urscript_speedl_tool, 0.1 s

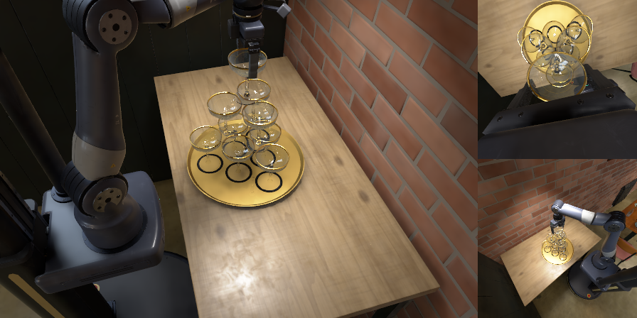R 18 507 795, -1 100 -1, 26 -1 -97, 98. Base. Camera 888, 0 74 67, 100 1 0

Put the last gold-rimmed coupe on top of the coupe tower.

speedl(in_tool([0.001, -0.009, 0.019, 0.00, 0.00, 0.00]), a=5)
rq_move(34)
set_base([0.000, 0.000, 0.00])
